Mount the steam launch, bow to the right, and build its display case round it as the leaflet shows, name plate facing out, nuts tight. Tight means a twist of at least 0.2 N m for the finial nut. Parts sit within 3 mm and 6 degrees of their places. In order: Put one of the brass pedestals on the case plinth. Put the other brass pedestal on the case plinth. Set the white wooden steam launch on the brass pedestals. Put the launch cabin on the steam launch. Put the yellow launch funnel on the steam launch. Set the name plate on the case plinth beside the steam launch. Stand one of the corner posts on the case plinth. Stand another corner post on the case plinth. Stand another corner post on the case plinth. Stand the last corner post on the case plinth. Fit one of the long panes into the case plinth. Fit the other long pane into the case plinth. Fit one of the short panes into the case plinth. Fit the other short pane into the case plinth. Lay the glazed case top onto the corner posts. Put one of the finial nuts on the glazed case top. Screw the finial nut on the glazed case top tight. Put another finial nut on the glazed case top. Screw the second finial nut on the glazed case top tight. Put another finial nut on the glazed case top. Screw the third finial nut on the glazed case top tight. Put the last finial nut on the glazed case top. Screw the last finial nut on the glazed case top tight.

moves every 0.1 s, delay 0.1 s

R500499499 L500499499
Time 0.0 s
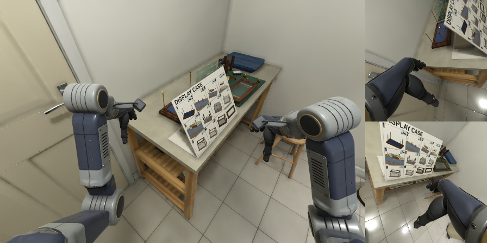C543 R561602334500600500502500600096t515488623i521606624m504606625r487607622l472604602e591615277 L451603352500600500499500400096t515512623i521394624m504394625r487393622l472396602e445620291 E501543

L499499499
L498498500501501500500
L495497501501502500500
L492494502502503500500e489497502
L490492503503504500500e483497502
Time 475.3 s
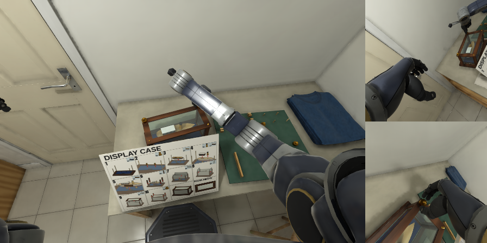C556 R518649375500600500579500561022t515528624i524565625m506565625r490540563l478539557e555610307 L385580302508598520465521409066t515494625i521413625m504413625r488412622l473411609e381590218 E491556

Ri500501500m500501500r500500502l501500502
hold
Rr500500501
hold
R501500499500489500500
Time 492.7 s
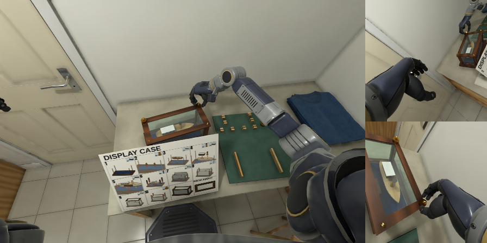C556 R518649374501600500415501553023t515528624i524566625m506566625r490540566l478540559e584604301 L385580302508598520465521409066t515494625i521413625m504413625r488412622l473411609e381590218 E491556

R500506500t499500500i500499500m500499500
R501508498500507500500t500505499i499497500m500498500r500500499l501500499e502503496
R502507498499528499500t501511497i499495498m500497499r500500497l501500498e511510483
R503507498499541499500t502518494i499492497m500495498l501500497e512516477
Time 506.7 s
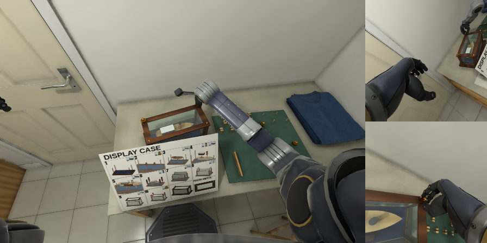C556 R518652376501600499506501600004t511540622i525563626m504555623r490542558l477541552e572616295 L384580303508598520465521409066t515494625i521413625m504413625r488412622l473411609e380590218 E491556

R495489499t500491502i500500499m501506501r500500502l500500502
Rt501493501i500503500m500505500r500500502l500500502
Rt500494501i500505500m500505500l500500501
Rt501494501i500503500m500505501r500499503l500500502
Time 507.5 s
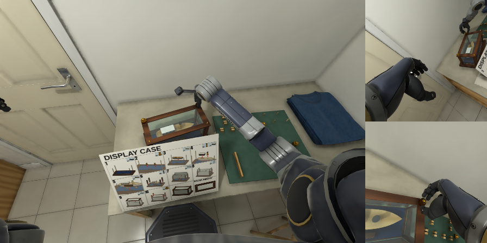C556 R517649375500600500501500600023t514528624i524567625m506565625r490541564l478540557e573616295 L385580302508598520465521409066t515494625i521413625m504413625r488412622l473411609e381590218 E491556

Rt501499500r500500501
hold
hold
R501500500500477500500
R500499500500455500500e526489499
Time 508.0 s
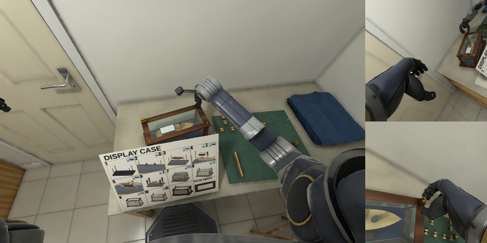C556 R518649375500600500501500600025t515527624i524567625m506567625r490540566l479539559e573616295 L385580302508598520465521409066t515494625i521413625m504413625r488412622l473411609e381590218 E491556

R502498500500451500500
R503499500500453500500
R503500499500454501500
R503500499500455501500
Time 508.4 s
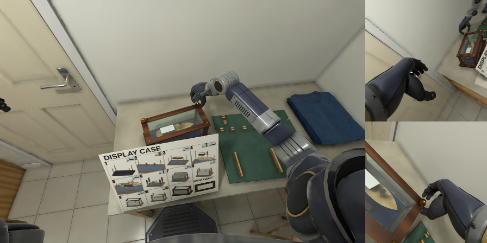C556 R517649376501600500436501577025t515527624i524567625m506567625r490540566l479539559e582609297 L385580302508598520465521409066t515494625i521413625m504413625r488412622l473411609e381590218 E491556

R501499499500463501500t500504500i500496500m500496500
R500499500501481501500
R501500499i500496500m500496500
Rt500503500i500496500m500496500
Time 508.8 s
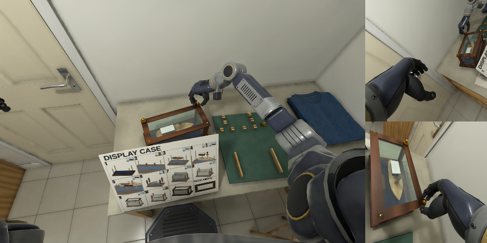C556 R518649375501600500407501537021t515529624i524565625m506565625r490540566l479539559e582603302 L385580302508598519465521409066t515494625i521413625m504413625r488412622l473411609e381590217 E491556

Ri500496500m500496500
R501500499t500503500
Rt500503500m500501500
Rt500501500m500499500
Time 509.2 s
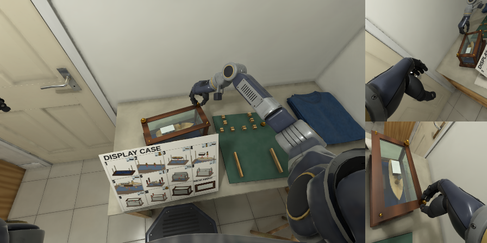C556 R518649376500600501407500536012t515533624i524559625m506560625r490540566l479539559e582604303 L385580302508598520465521409066t515494625i521413625m504413625r488412622l473411609e381590218 E491556

Rt501510497i499495499m500494498r500500498l500500499
Rt502521492i498489496m499488495r500500497l500500497
R501500499t503525489i497486495m499486494r500500497l501500497
Rt502516494i498492497m500490496r500500497
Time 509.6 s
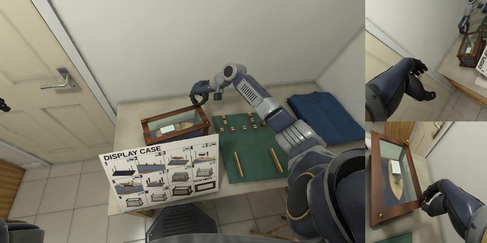C556 R518649375500600501407500536004t516538623i524556625m506558625r490540564l478539558e583604302 L385580302508598519465521409066t515494625i521413625m504413625r488412622l473411609e381590217 E491556

R501502499t502517493i498492497m500490495r500500497l501501498
R501506499t502516493i499493497m500490495r500500497l500500498
R501510499499501500500r500500497l500500498
R501513499499504500500t502517493r500500497l500500498
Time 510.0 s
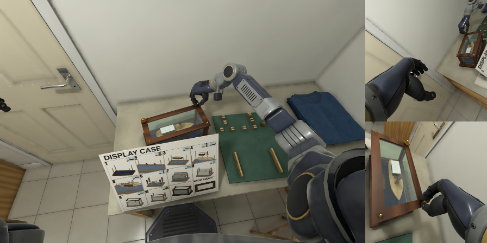C556 R518650376500600501407500536003t516538623i523555624m506557624r490540561l479540555e582604303 L385580302508598520465521409066t515494625i521413625m504413625r488412622l473411609e381590218 E491556

R501516499499507499500t503525489i498490496m500487494l500501498
R502519499499509499500t503528487i497488495m499486493r499501498l500501498
R502521499499514499500t504529486e502509490
R502521499498523499500r500501499l500501499
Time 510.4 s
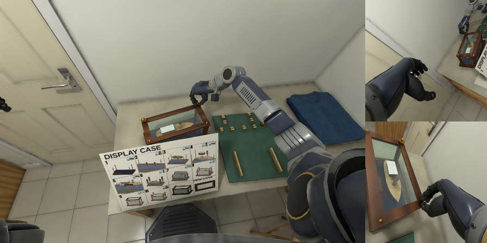C556 R517650377499600502411498545003t515537623i524553623m506556624r490540558l479541552e582606302 L385580303508598520465521409066t515494625i521413625m504413625r488412622l473411609e381590219 E491556

R502520500498528499500r500501499l500501499
R502520500498530498500
R502520501498530498500t507528487i498493497m502488495r500502499
R503520501497530499500
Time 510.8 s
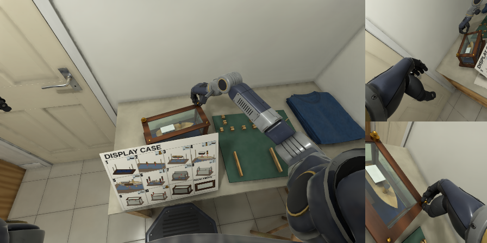C556 R517650377499600502430497572001t511537623i522550622m504555623r490541556l478542551e583610298 L385580303508598520465521409066t515494625i521413625m504413625r488412622l473411609e381590220 E491556

R503519501497531500500t508526489i499495498m501488496
R503519501497531500500
R503519501497531500500e482509499
R503519500497531500500m498487496e482506502
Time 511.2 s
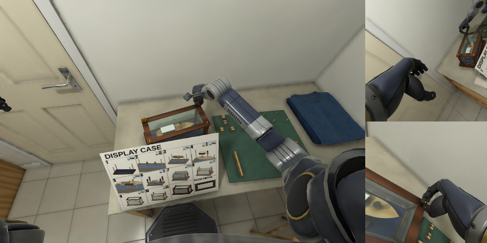C556 R517650378500600503475497597000t507537622i522546621m507558622r490543556l478542551e577615295 L385580303508598520465521409066t515494625i521413625m504413625r488412622l473411609e381590220 E491556

R504519500497525500500t511525490i499500500
R503519500497513500500t512523491i500501501m499488497
R504518499497505500500
R504518499t513524490
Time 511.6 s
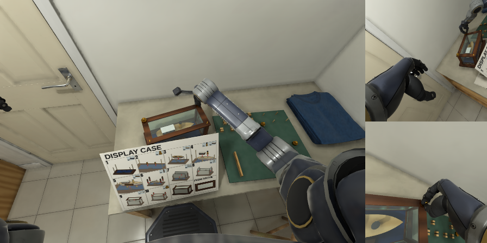C556 R517651378500600503507497600000t504538621i521543619m505557622r490543556l478542551e571616297 L385580303508598520465521409066t515494625i521413625m504413625r488412622l473411609e381590220 E491556

hold
R504515499t507514496i500501501m500493499
R504510499497500501500t501501500i500501500m500499500
R504504499498498501500t500498500m500501500
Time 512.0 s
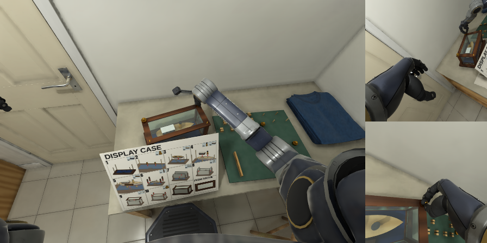C556 R517651378501600503509497600000t505538621i521543619m506557622r490543556l478542551e571616297 L385580303508598520465521409066t515494625i521413625m504413625r488412622l473411609e381590219 E491556

R504498499499494500500t500497500i500503500m500502500
R504494498499493500500t501497500i501505501m500504501
Rt503493501i502513503m500507501r500499502l500499501
Rt506493502i502520505m500510502r500498504l500498504
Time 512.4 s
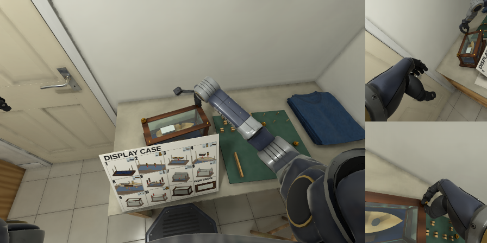C556 R517650376501600500501500600003t504535622i521544619m506560622r490543556l478542551e573616295 L385580302508598519465521409066t515494625i521413625m504413625r488412622l473411609e381590217 E491556

Rt508495502i503524506m500506502r500499503l501497504
R503500501i501521504m500501502r500499506l501499505
R501498500t504499501i500506502
R501494499i500497500l500500503
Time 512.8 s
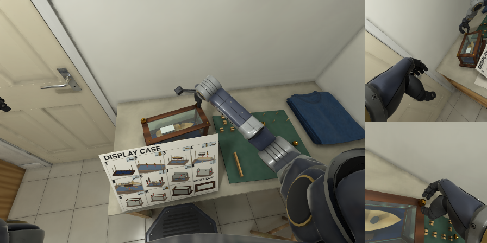C556 R517649376500600500501500600026t512528624i524570625m506568625r490541561l479539555e572615295 L385580302508598520465521409066t515494625i521413625m504413625r488412622l473411609e381590218 E491556

R505491498t502499500r500500502
R514489497500501500500r500500502l500500502
R527492495500503500500e513501491
R541498493500505501500i500499500e517505481
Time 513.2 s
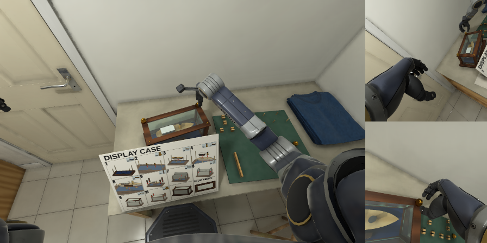C556 R520646376501600500502500600025t515527624i524568625m506567625r490541565l478539559e574615295 L385580302508598519465521409066t515494625i521413625m504413625r488412622l473411609e381590218 E491556

R551504491500507501500t500493500i500507500m500508500e516510472
R556509489501508500500e513512467
R557512487501509500500
R557513486501510500500
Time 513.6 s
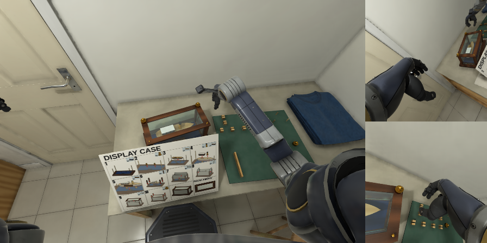C556 R541647372500600501512499599036t515522624i524573625m506573625r490541565l478539559e581619283 L385580302508598519465521409066t515494625i521413625m504413625r488412622l473411609e381590218 E491556

R557514485501511499500
R556516483501512499500e496510467
R555517483501512500500e495508470
R555517483500512500500
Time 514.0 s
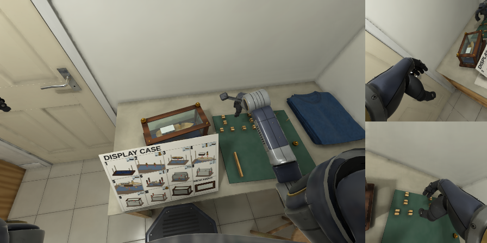C556 R566653366500600503528497596040t515520624i524574625m506575625r490541565l478539559e581625267 L385580302508598519465521409066t515494625i521413625m504413625r488412622l473411609e381590218 E491556

R556517482500513500500
R556517482500512500500
R555517482499511500500e500501488
R555518483499510500500e506498492
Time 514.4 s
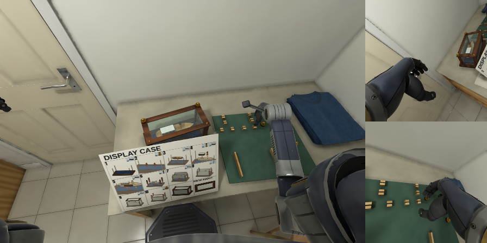C556 R591661359500600503546497589040t515520624i524574625m506575625r490541565l478539559e577628257 L385580302508598519465521409066t515494625i521413625m504413625r488412622l473411609e381590218 E491556

R555518483499509500500e508497494
R555518483499508500500e510496496
R555517483499506500500e514494498
R555517483499505500500e517492499
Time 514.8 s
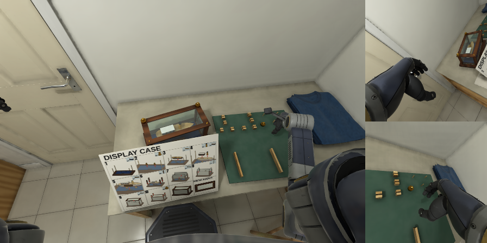C556 R612668352500600502557499582040t515520624i524574625m506575625r490541565l478539559e580627254 L385580302508598519465521409066t515494625i521413625m504413625r488412622l473411609e381590218 E491556

R553517484500504499500e518491500
R548516485500503499500
R540513487500502500500
R527509492
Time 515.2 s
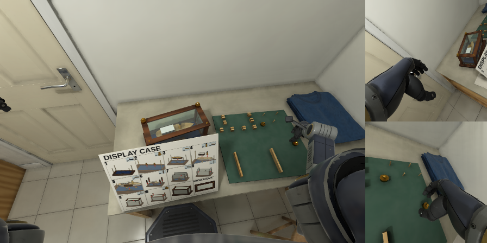C556 R636676345500600500562500578040t515520624i524574625m506575625r490541565l478539559e588622254 L385580303508598520465521409066t515494625i521413625m504413625r488412622l473411609e380590218 E491556

R515504495501501499500
R506501497
hold
R499500499500500500500
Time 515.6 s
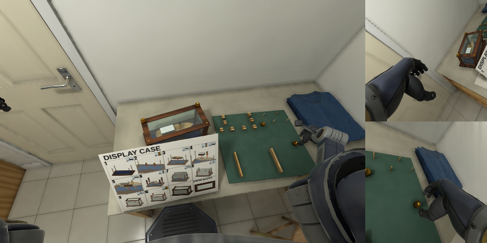C556 R647680342500600501564499577040t515520624i524574625m506575625r490541565l478539559e591621255 L384580303508598519465521409066t515494625i521413625m504413625r488412622l473411609e380590218 E491556

hold
hold
hold
R498499499
hold
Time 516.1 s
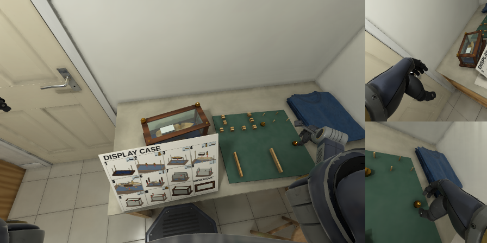C556 R646680342500600501564499577040t515520624i524574625m506575625r490541565l478539559e591621255 L384580303508598519465521409066t515494625i521413625m504413625r488412622l473411609e380590218 E491556

R499499499
hold
hold
R500504499
R499508499
